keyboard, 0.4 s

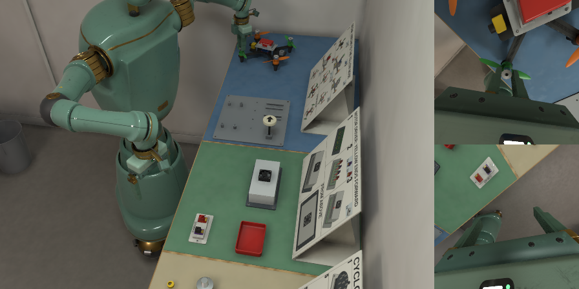R -224 939 857, 0 100 0, -60 0 -80, 110. L 64 1073 1798, 0 100 0, 44 0 -90, 22. Base. Camera 2006, -3 68 73, 100 4 0

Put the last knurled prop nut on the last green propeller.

L> f1 e29 x6
